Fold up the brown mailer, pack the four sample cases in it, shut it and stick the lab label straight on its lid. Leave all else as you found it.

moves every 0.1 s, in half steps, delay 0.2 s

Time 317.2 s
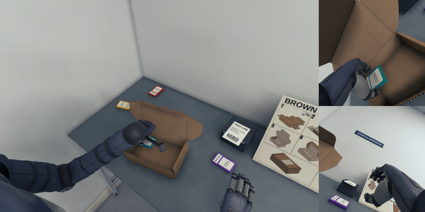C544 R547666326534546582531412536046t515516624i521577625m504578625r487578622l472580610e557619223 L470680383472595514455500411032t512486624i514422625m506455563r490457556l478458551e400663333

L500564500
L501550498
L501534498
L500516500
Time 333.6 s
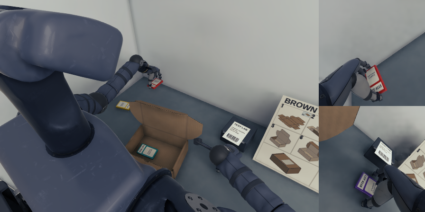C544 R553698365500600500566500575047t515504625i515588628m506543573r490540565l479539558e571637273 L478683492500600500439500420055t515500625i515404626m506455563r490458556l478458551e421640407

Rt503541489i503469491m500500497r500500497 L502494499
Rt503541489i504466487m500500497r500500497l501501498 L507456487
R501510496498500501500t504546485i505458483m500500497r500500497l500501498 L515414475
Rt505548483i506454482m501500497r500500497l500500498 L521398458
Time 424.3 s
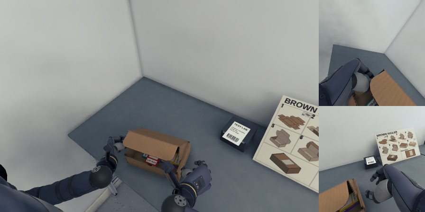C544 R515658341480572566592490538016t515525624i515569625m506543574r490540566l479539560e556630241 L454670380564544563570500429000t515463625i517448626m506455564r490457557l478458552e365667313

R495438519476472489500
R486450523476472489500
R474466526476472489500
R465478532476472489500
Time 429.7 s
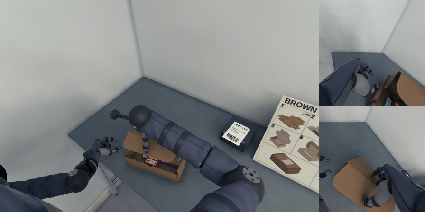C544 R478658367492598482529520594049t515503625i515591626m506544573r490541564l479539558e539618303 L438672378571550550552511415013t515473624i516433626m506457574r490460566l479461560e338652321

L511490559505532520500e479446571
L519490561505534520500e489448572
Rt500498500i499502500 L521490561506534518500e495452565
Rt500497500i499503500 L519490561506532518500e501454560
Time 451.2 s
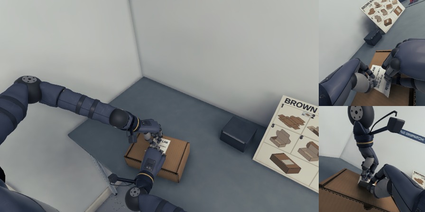C544 R480677366509572569537433565000t514538624i517552626m506544571r490540562l479540557e535649273 L481679381510599496408507461000t515463624i516443626m506457574r490460566l479461560e383598382

R501500496t501497500i499505500
R498500491t501498499 L499546502
R496498484t502500499
R495496480i500501500 Lt501501500
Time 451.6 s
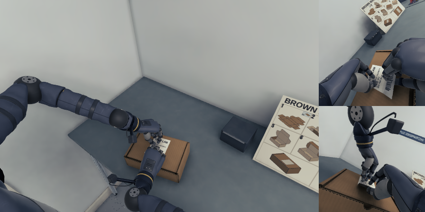C544 R479677365509572569536433565002t513533625i516557625m506544571r490540562l479540557e534649273 L482679381510599496408507461000t515463625i516443626m506457574r490460566l479461560e383598382

R491494473t502501499
R489494470 Lt499500500
R489496470e503502490
R489494472 L497544505t495501501
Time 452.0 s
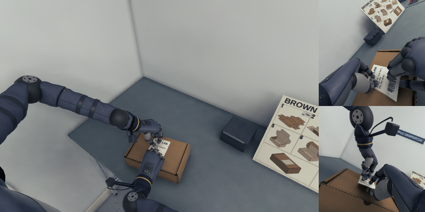C544 R478677361509572569536433565002t514533624i516557625m506544571r490540562l479540557e534650271 L482679380509599495408507461000t519463624i516443625m506457574r490460566l479461560e383598382

R491494481t502500499 Lt494503501
Lt494505502
Rt501500500i500502500m500500501r500500501 Lt493506502i499496501
R505504503498500499500t499501501m500500502r500500502l500500501 Lt493508502i499496501
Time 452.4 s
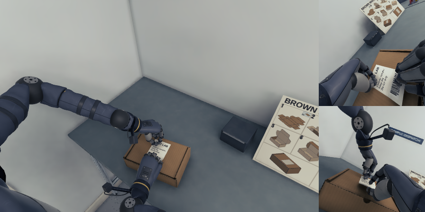C544 R476675357509572569537433565002t516534623i516557625m506544571r490540562l479540557e534651269 L483679380511599496408508461000t518459623i516445625m506457574r490460566l479461560e383599382

R508502508m500500502l500500502 Lt492509502i499496501
R525484509m500500502r500500502 L493540504t492511502
R541468509r500500502 L493536504t491512503i499496502
R546478531m500500501l500499501 L493534504t491513503i499495502
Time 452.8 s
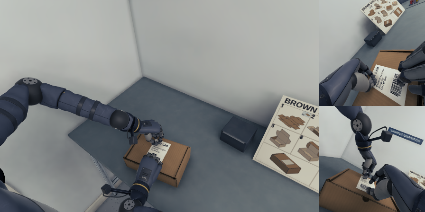C544 R478674356509572569536433565002t515535624i516559625m506544573r490540564l479540558e536650269 L483679380511599496408509461000t518458623i516445625m506457574r490460566l479461560e383600382

R538504551t500499500e514480516 L493530504t490513503
R527522553e505488520 L491528504t490514502
R515530537 L491526504t490515502i499493501
R507532520 Lt490516502
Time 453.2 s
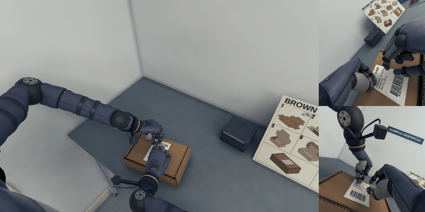C544 R486673364509572569536433565002t515534624i516559625m506544574r491540566l479539559e540646270 L483679380511599496408508461000t517459623i516445625m506457574r490460566l479461560e383600382

R502528507 L493524504t491516502
R498518493 L492524506t491517503
R491508485 Lt498505502i500501500
R489506480 Lt501495499i501509497m500500497r500500498l500500498
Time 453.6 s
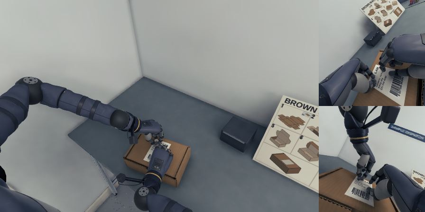C544 R486678365509572569536433565001t515536624i516559625m506544574r491540566l479539559e539647270 L483679380510599496408508461000t514460623i516443625m506457574r490460566l479461560e383599382

R487504478 Lt502488496i503516494r500500497
R489504478t500497501e500502492 Lm500500497l501500497
R493500480t500497501e502502494 Lt500493497i502509496m500500497r500500497
R494484484t500496501e503500495 Lt500494498i501508497m500500497r500500497l501500497e506504500
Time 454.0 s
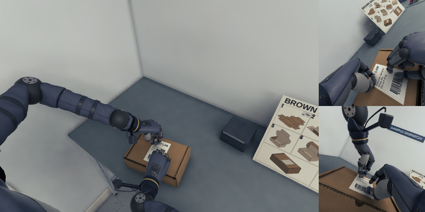C544 R483678360509572569536433565001t515536624i516559625m506544574r491540566l479539559e538648268 L482679380510599496408508460000t517457622i517447624m506456571r490460563l479461558e382599382

R499468487t500498500e509494496 L497520503t499496499i500506498m500500497r500500497
R520454487t500501500e524480488 L497504503t499494498i500507497m500500497r500500497l500500498
R542450480e540466473 L497484503m500500497r500500497l500500498
R562448475t500501500e554452461 L495456503t500496499i501506498m500500497l500500498
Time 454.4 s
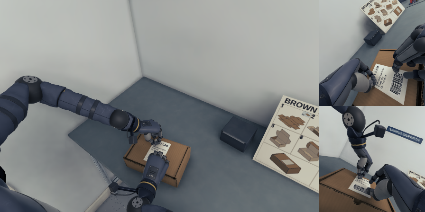C544 R484672356509572569536434565004t515533625i516559625m506544574r491540566l479539559e541646266 L481679380509599496408507460000t516458622i517447624m506456567r491460560l479461555e383598382

R570448469e559442449 L489430501t499506502i499496502m500500508r499500507l500500506
R575448466e557436443 L480412499r499498506
R575448466e554430438 L473400501r500499506l500500505
R577448469e547426434 L468396504r500500502
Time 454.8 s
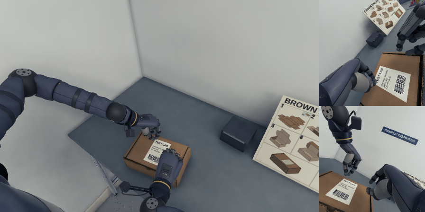C544 R498661350509572569536434565003t515534625i516559625m506544574r491540566l479539559e552635256 L479666381509599496409507460000t515462624i516444626m507457572r490460564l479461558e379588383

R572452471e538426434 L470402504
R544470481 L483438502
L494478500
hold
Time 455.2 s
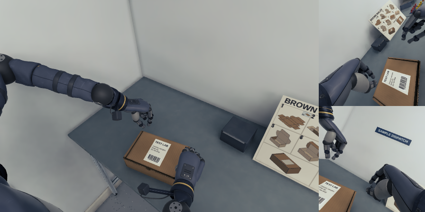C544 R512651344509572569536433565003t515534625i516559625m506544574r491540566l479539559e560621243 L474647382509599496409507460000t515463624i516443626m506456574r490460566l479461560e371575381

hold
hold
hold
R501500498
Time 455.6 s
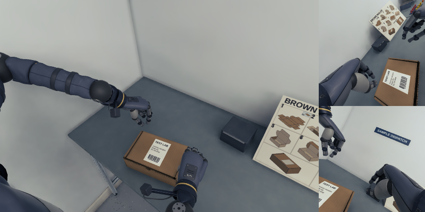C544 R512651345509572569536434565003t515534625i516559625m506544574r491540566l479539559e560621243 L474647382509600496408507460000t515463624i516443626m506456574r490460566l479461560e371575381

L501500498
R502502501
hold
hold
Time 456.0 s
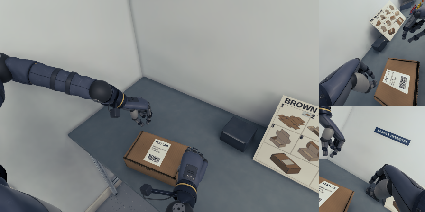C544 R512651344509572569536433565003t515534625i516559625m506544574r491540566l479539559e560621243 L474647382509600496408507460000t515463624i516443626m506456574r490460566l479461560e371575381

hold
R520490493t500492500i499509500 L496480491t500507500i499492500
R543480487t500483500i499517500 L492462483t500516500i499484500
R555476481t500477500i499524500 L489452478t500523500i499477500
R553476481t500474500i500526500 L488454476t500526500i500474500
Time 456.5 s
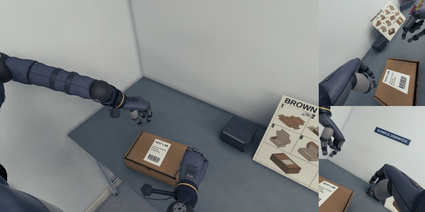C544 R515650344509572569536434565009t515530625i516564625m506544574r491540566l479539559e562616239 L473644381509599496408507460004t515467625i515439626m506456574r490460566l479461560e369573380

R552476483t500479500i500520500 L490452477t500524499i500476499
R549478486 L491456481
R531486492 L494474490t500508500
L499490496
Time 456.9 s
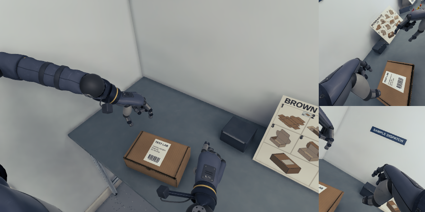C544 R527645340509572569536434565053t515501625i515594626m506544574r491540566l479539559e563606229 L471634376509599496408507460050t515497624i515408626m506456574r490460566l479461560e366568378

hold
hold
hold
hold
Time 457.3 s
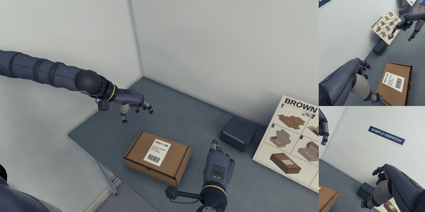C544 R529644339509572569536434565057t515498625i515596626m506544574r491540566l479539559e563604228 L470632375509600496408507460057t515502625i515404625m506456574r490460566l479461560e366567378

R501500498
hold
hold
hold
hold
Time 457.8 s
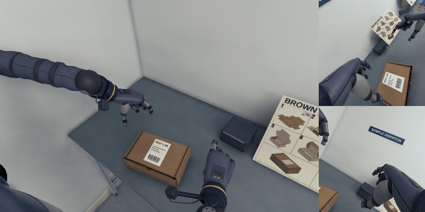C544 R529644339509572569536433565057t515498625i515596626m506544574r491540566l479539559e563604227 L470632375509600496408507460057t515502625i515404625m506456574r490460566l479461560e366567378

hold
hold
hold
hold
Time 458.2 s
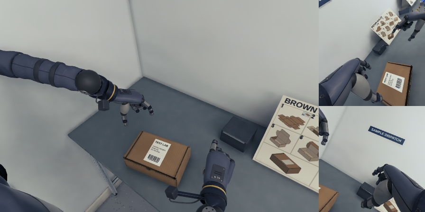C544 R529644339509572569536434565057t515498625i515596626m506544574r491540566l479539559e563604227 L470632375509600496408507460057t515502625i515404625m506456574r490460566l479461560e366567378

hold
hold
hold
hold
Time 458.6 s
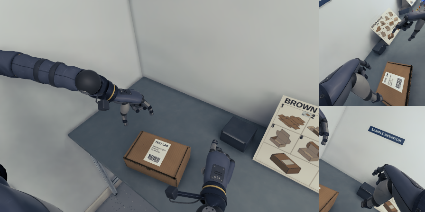C544 R529644339509572569536434565057t515498625i515596626m506544574r491540566l479539559e563604227 L470632375509600496408507460057t515502625i515404625m506456574r490460566l479461560e366567378

done
